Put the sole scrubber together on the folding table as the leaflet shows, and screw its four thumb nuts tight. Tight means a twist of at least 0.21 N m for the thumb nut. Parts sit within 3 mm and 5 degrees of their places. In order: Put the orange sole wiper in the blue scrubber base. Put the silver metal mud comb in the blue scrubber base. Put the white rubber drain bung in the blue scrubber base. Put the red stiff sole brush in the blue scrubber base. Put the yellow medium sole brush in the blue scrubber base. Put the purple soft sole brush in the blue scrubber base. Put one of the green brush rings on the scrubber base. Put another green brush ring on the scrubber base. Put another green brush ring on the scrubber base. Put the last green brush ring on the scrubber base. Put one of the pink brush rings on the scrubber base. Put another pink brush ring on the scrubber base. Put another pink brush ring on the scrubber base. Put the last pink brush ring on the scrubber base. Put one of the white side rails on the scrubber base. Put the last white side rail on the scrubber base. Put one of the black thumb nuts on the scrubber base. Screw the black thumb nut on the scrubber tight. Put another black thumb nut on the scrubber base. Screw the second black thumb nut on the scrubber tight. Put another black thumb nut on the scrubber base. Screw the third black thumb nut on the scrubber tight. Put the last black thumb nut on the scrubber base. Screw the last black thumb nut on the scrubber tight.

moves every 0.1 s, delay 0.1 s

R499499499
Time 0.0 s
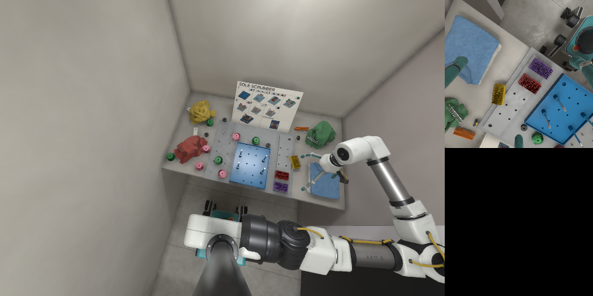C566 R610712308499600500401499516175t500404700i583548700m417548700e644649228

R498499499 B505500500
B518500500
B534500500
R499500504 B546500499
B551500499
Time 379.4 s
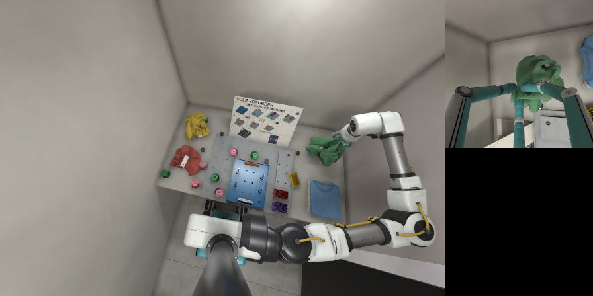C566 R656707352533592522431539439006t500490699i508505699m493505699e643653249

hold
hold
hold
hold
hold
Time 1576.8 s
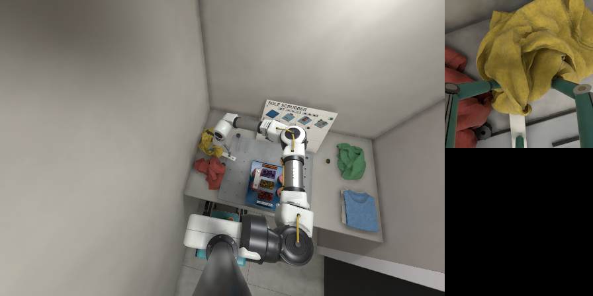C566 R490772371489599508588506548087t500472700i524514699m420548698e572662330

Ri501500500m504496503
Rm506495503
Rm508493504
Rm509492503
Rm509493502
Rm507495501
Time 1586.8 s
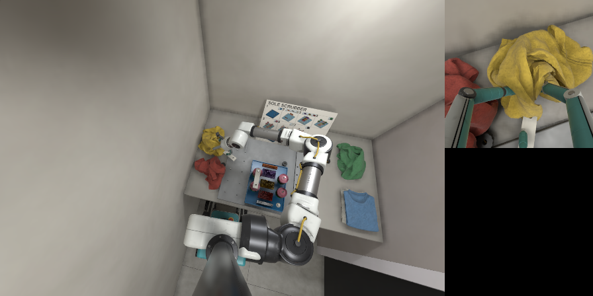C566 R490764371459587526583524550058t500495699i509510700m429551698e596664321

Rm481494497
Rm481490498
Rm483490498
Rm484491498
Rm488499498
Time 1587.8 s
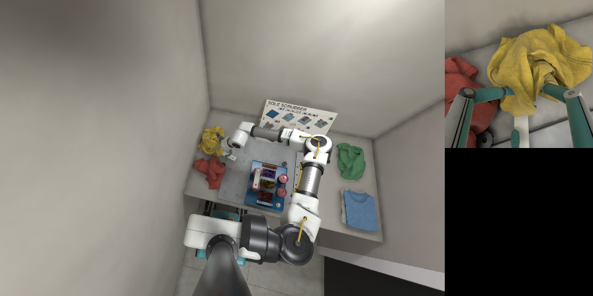C566 R490764371459588526583524550056t500495699i509510700m425542701e596664321

Rm488526491
Rm485524490
Rm480519490
Rm476511490
Rm474504491
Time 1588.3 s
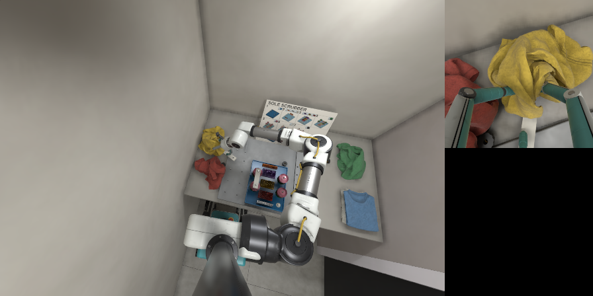C566 R490764371459587526583524550058t500495699i509510700m428551699e596664321

Rm471499491
Rm472497491
Rm473496492
Rm478497494
Rm486502496
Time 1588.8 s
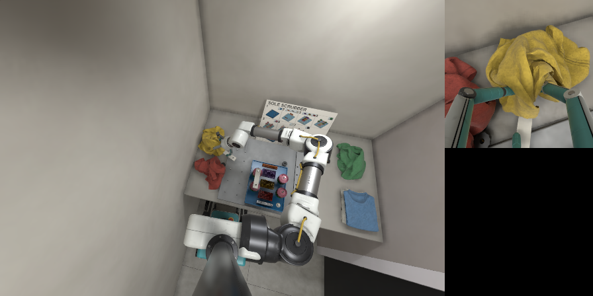C566 R490764371460587527583523551060t500495699i509510700m417538698e596663321

Rm495510499
Rm503519500
Rm505517501
Rm510515501
Rm515511502
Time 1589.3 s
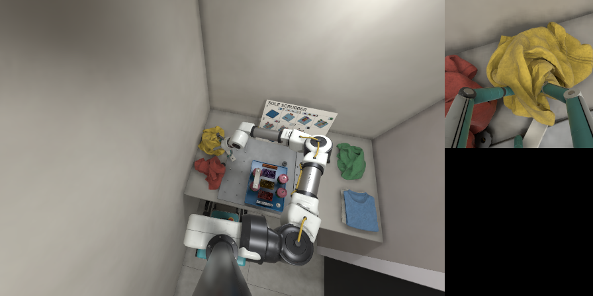C566 R490765370459588526583524551062t500495699i509510700m418548699e596664320

R498499500m516507502
R498497501501500500500m511499501
R498494501500500499500m499490499
R497492501499499498500m487486497
R496492500499499498500m481490496
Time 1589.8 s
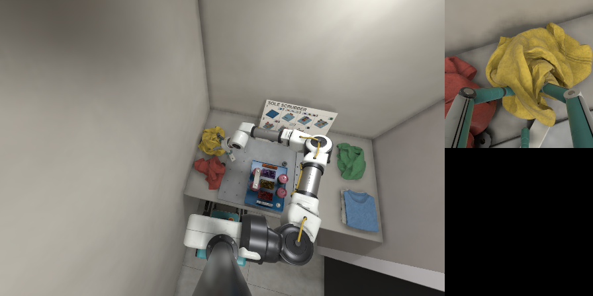C566 R490765370459587527583524550053t500495699i509510700m435549701e596664320

Rm489498498
Rm498505500
R499498499500500499500m504505501
hold
Rm502501501
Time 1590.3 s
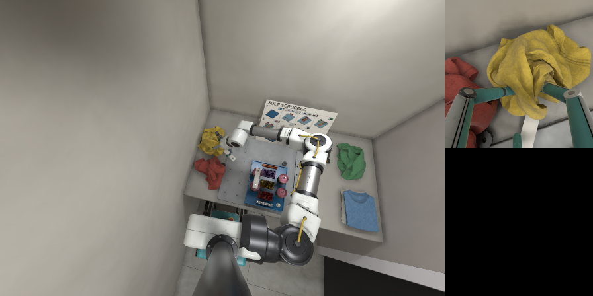C566 R489763371460588526583523551060t500495699i509510700m420543699e594663321

hold
hold
hold
R501499503500504501500
R502498507501507502500
R502498508502507502500
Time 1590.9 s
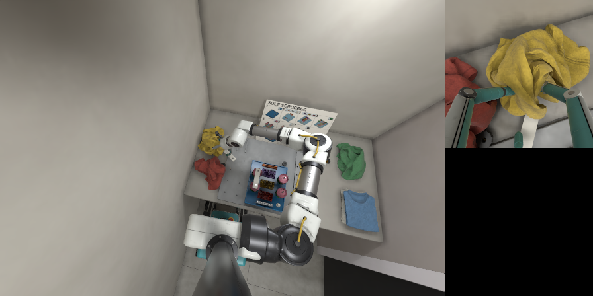C566 R490763371461588526584523549059t500495699i509510700m422544700e594662321

R500497505502505502500
hold
hold
hold
hold
hold
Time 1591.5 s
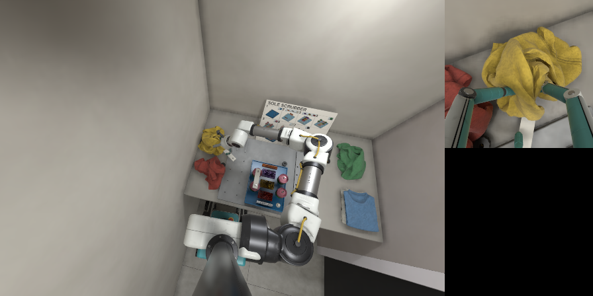C566 R490762373461587530586524545059t500495698i509510700m422544700e595663321

R499500499502500502500
R500501499503499504500
R500501498504500506500
R501501498504500506500
Rm500501500
R499502499502500503500m499501500
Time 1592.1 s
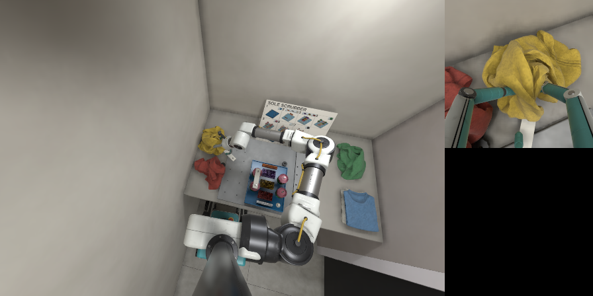C566 R490762374456584533585526546058t500495698i509510700m423544700e598664319

Rm497503499
Rm496503499
Rm494504498
Rm492505498
Rm491505498
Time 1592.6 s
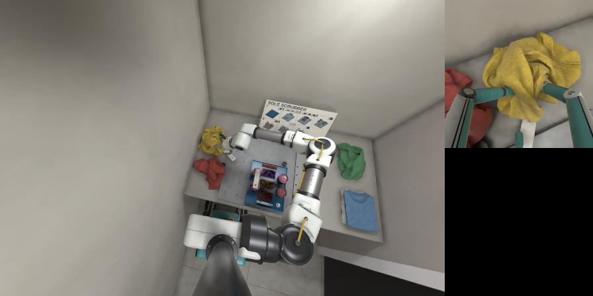C566 R490762374455582534584528546058t500495698i509510700m424544700e599665319

Rm490505497
Rm490505497
R500502499502500502500m489505496
R501503498503500503500
R501503498504500505500m489506495
R501504498504500505500m490506495
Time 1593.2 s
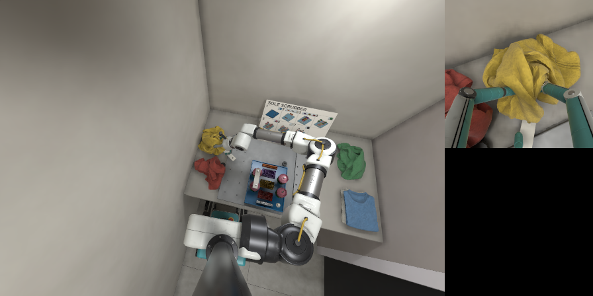C566 R490762374454581535584528547059t500496698i509510700m422544700e600666318

R500504498503500505500m491506495
Rm492507496
Rm492507498
Rm497504501
Rm501501503
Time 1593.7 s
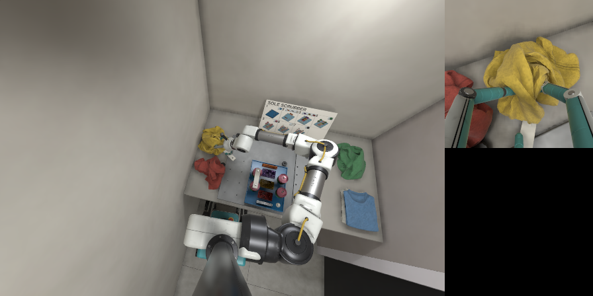C566 R490761374451579537583530547059t500496698i509510700m422545698e602667317

Rm502499503
Rm499500502
Rm493503499
Rm486507496
Rm482509492
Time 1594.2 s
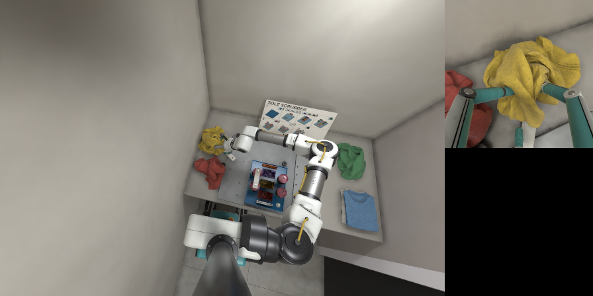C566 R490762374451579537583530547054t500496698i509510700m429541703e602667316

Rm484508493
Rm486507493
Rm499501498
Rm509497502
Rm517494505
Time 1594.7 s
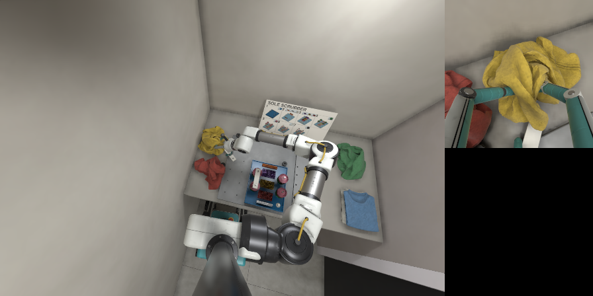C566 R490762374450578537583531547065t500495698i509510700m414548696e602668316

Rm513496505
Rm503499502
Rm495501499
Rm495501499
hold
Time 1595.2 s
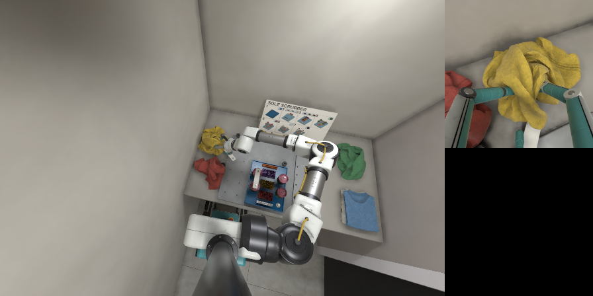C566 R490762374450578538583531547057t500495698i509510700m424544700e602668316

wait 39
R498499500499500498500
R498498500497500496500
R497497501495500493500
R496497501494500491500
R495497502493500489500
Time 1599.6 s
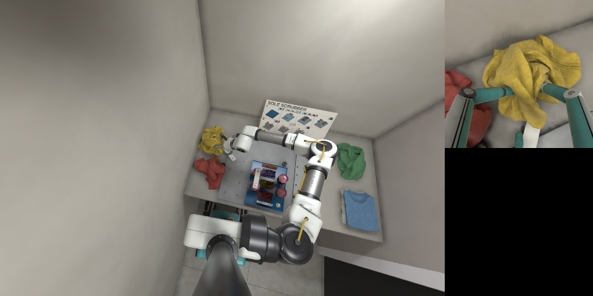C566 R490762374453581535584528546059t500495698i509510700m423545700e599665318

R495497502492500488500
R494497503491501487500
R494497503490502487500
R492498503490505488500
R492499504490507490500
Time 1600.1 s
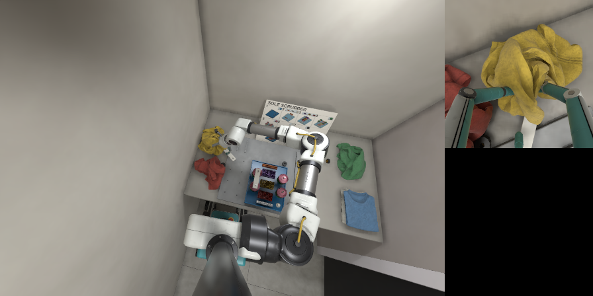C566 R489763374468591525588520542059t500495698i509510700m423545700e588661325

R492500504491508491500
R494501504493508492500
R495500503494507493500
R495500502495505494500
R496500501496504496500
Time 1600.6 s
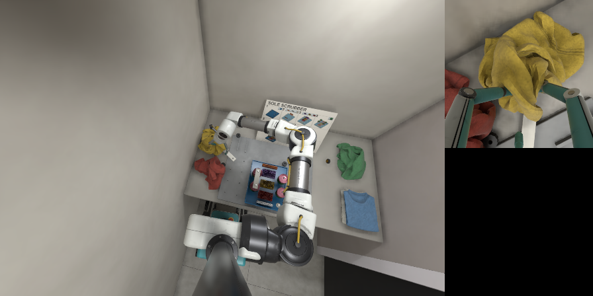C566 R488764376480596517594514532059t500495698i509509700m423545700e579660328

R496500500497503497500
R498500500
hold
hold
hold
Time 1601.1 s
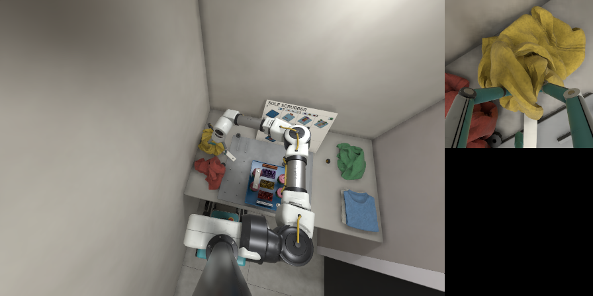C566 R488764376485598514595511528059t500495698i510509700m423545700e575660329

hold
hold
R499499499
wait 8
Rm495503500
Rm487507496
Rm487507495
Rm487507495
Rm492505497
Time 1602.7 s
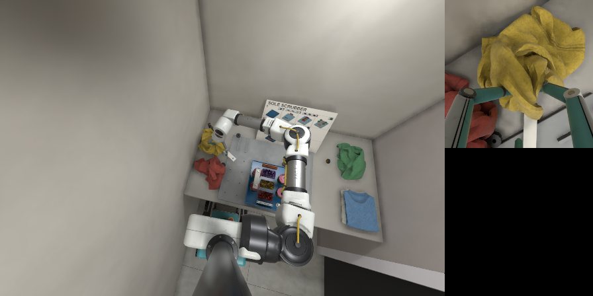C566 R488764376485598514595511528069t500495698i510509700m409553695e575660329

hold
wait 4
R498500500500499500500
R497500501501497500500
R496501502501495500500
R494502503502494500500
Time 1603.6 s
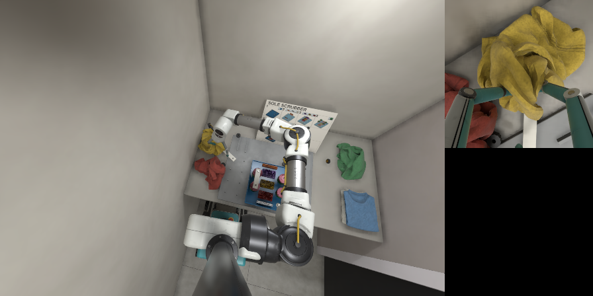C566 R488764376484598514595511529073t500495698i510509700m404556694e575660329

R494503503502493501500
R493503503502493501500
R494502502502493501500
R494501502501494501500
R495501502501495500500
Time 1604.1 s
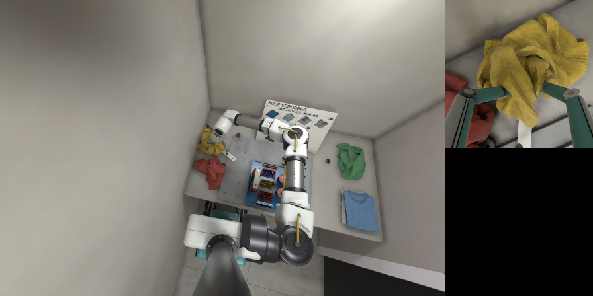C566 R486766378482597515592511538073t500495699i509509700m404556694e574662329

R496500501501497500500
R497500500501498500500
hold
R499499499
hold
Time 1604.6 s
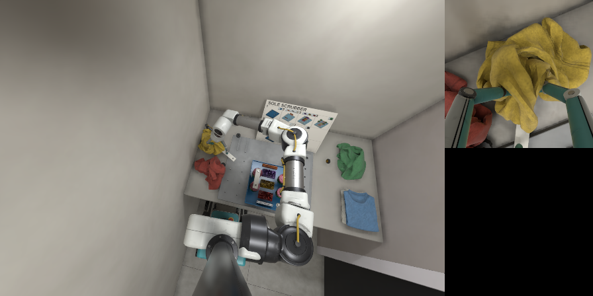C566 R484766378481597515590511542073t500495698i509509700m404556694e573663329

hold
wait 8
R500500499501499501500
R502500499502498503500
R503501499503498505500
R503500498504499505500
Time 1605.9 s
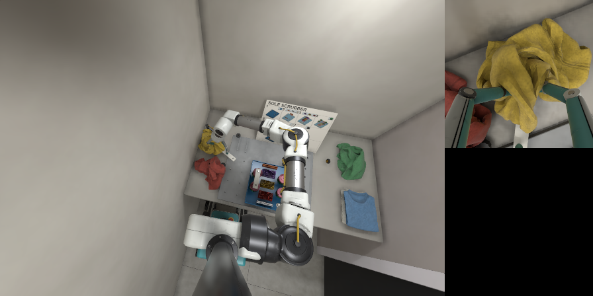C566 R485766378479597516589512543073t500495699i509510700m404556694e574663329

R503501497504499505500
R502501496503500505500e514501496
R501501497502500504500
hold
hold
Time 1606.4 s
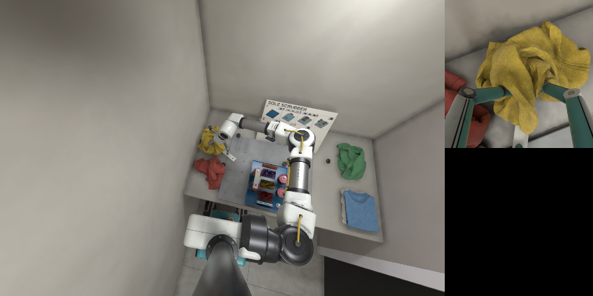C566 R485766378473594520588516545073t500495699i509509700m404556694e580663327

hold
Rm500499500
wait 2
R500499499m500499500
R501498498502500503500
R503496497504500506500
R504495496506500508500
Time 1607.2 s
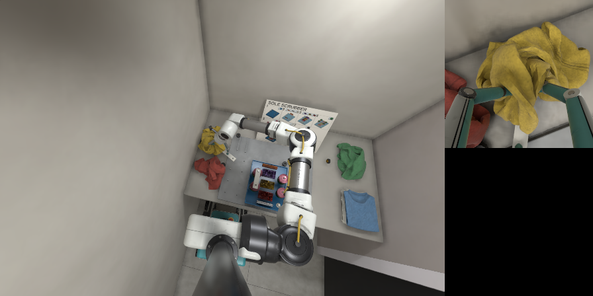C566 R486765377471593521588518545073t500495699i509509700m404555693e583663326

R505496496506500508500
R503498497505500507500m499501500
R501500498m499502500
Rm500503501
Rm499504500
